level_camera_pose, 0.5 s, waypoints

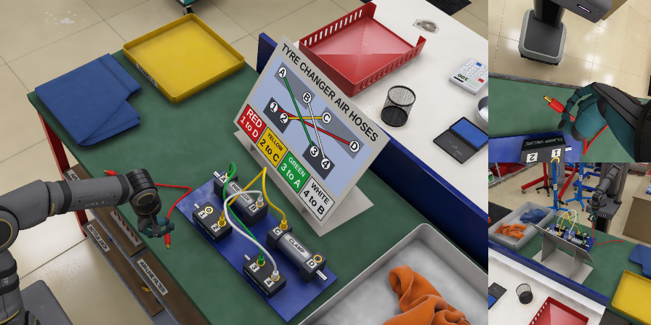R -139 1220 714, 66 74 12, -75 66 7, 0, tips 16 30 91, 18 45 93, 6 38 53. Base. Camera 1315, 3 80 61, 100 -4 0
R465805428566574512425566507000t500500500i500500500m500500500 B500500500

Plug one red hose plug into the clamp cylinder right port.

Rt499508496i499493496 B501482501
